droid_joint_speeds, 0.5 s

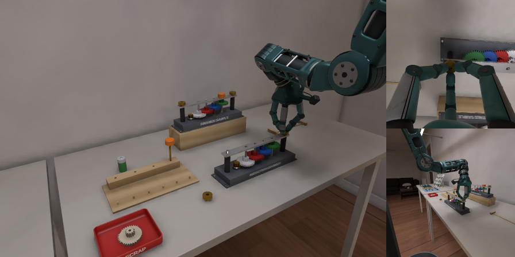R joints -2 11 87 -39 -111 -76, 415 -57 911, 0 0 -100, 38 93 0, 12, tips 0 -14 148, 14 8 149, -11 7 149. Torso joints 836. Base. Camera -151 546 1257, 83 -39 -40, -44 -90 -3

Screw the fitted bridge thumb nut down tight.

[0.00, 0.00, -0.01, 0.00, 0.00, 0.00, 0.72, 0.000, -0.061, 0.029, 0.064, 0.036, 0.040, -0.068, 0.039, 0.041, 0.000, 0.000, 0.000, 0.000]
